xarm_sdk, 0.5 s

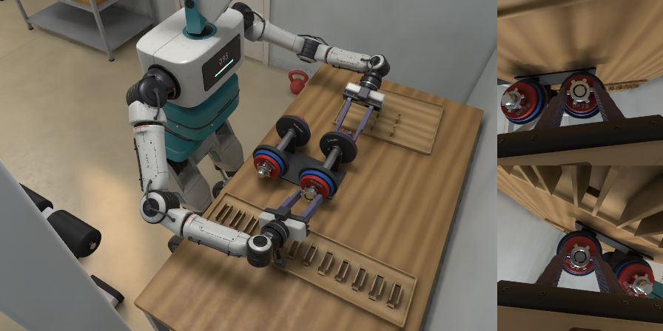R 538 -173 86, 7 97 -25, -95 -1 -30, 55. L 535 122 87, -1 -85 -53, 100 0 -3, 55. Base. Camera 737 -811 988, -35 55 -76, 86 52 -1
right.set_servo_cartesian([538.0, -172.6, 85.8, -129.5, 67.1, -41.4])
right.set_gripper_position(368)
left.set_servo_cartesian([535.0, 121.8, 87.4, -176.8, 57.9, 92.8])
left.set_gripper_position(368)
base.move(0.0, 0.0, 0.0)

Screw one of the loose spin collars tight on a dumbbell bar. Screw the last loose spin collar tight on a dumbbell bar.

right.set_servo_cartesian([538.8, -172.4, 85.9, -188.7, 74.8, -98.0])
right.set_gripper_position(302)
left.set_servo_cartesian([535.0, 121.3, 87.2, -210.8, 53.8, 64.4])
left.set_gripper_position(303)
